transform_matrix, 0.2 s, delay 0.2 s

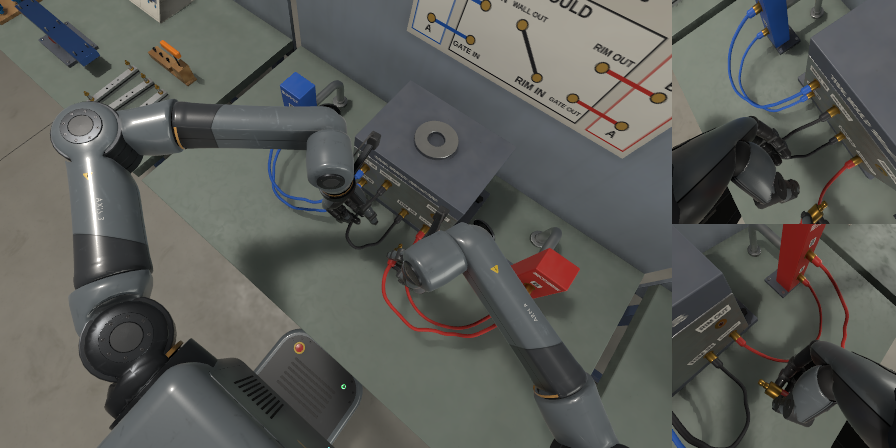R 468 12 172, 3 64 -77, 14 -76 -63, 10, tips 16 33 123, 25 61 125, 6 60 124, -13 42 57. L 490 119 214, 10 -70 -70, -2 -71 71, 31, tips 17 -23 124, 26 -70 124, 6 -71 125, -13 -40 67. Base. Camera 250 6 871, 27 21 -94, 63 -78 0
right matrix: 0.990 0.136 0.030 0.468 0.086 -0.763 0.641 0.012 0.110 -0.632 -0.767 0.172; gripper: 0.010; thumb: 0.016 0.033 0.123; index: 0.025 0.061 0.125; middle: 0.006 0.060 0.124; ring: -0.013 0.042 0.057
left matrix: 0.995 -0.018 0.098 0.490 0.057 -0.708 -0.704 0.119 0.082 0.706 -0.704 0.214; gripper: 0.031; thumb: 0.017 -0.023 0.124; index: 0.026 -0.070 0.124; middle: 0.006 -0.071 0.125; ring: -0.013 -0.040 0.067
base: 0.000 0.000 0.000

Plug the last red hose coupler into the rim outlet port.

right matrix: 0.987 -0.016 0.159 0.519 -0.124 -0.707 0.696 0.002 0.101 -0.707 -0.700 0.146; gripper: 0.000; thumb: 0.023 0.069 0.105; index: 0.023 0.040 0.117; middle: 0.006 0.044 0.115; ring: -0.013 0.041 0.057
left matrix: 0.995 -0.017 0.098 0.490 0.057 -0.708 -0.704 0.119 0.082 0.706 -0.704 0.214; thumb: 0.017 -0.022 0.123; index: 0.025 -0.070 0.124; middle: 0.006 -0.070 0.126; ring: -0.013 -0.040 0.066
